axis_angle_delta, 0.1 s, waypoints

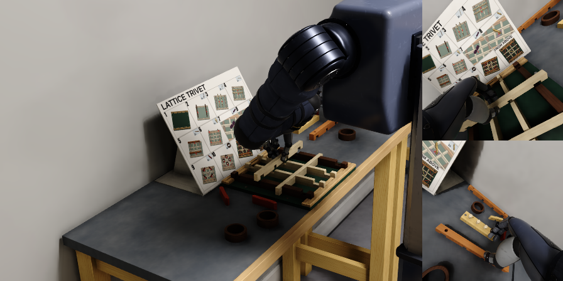R 556 -567 103, 0 0 -100, 99 14 0, 30, tips 15 24 124, 24 69 125, 6 69 125, -10 40 66, -21 39 60. L 457 -152 64, 0 0 -100, -99 -14 0, 8, tips 15 -34 124, 24 -57 125, 6 -57 126, -10 -43 56, -22 -42 51. Base. Camera -624 1194 866, 66 -64 -39, -72 -70 -6

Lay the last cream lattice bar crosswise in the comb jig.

right position: 0.0 0.0 0.0; rotation: 0.17 -0.59 -0.79 0.8; gripper: 2.9; thumb: 0.0 0.0 0.0; index: 0.0 0.0 0.0; middle: 0.0 0.0 0.0; ring: 0.0 0.1 -0.1; little: 0.0 0.0 -0.1
left position: -0.1 0.0 -0.3; rotation: 0.70 -0.32 0.64 0.2; gripper: 0.0; thumb: 0.1 -1.0 -0.3; index: -0.1 0.6 -0.2; middle: 0.0 0.5 -0.3; ring: 0.0 0.1 0.0; little: 0.0 0.0 0.0
